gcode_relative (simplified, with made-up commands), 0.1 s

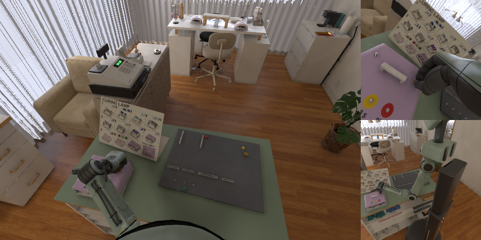R 591 227 116, 4 -1 -100, 94 -34 4, 5, tips 26 47 146, 30 70 148, 7 71 149, -13 51 70. Base. Camera 107 -15 921, 69 -11 -72, -16 -99 0

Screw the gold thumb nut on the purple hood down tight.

G91 G1 X0.0 Y0.0 Z0.0 A0.1 B0.0 C-2.7 S0.2
M100 (ring) 0.0 0.0 -1.1
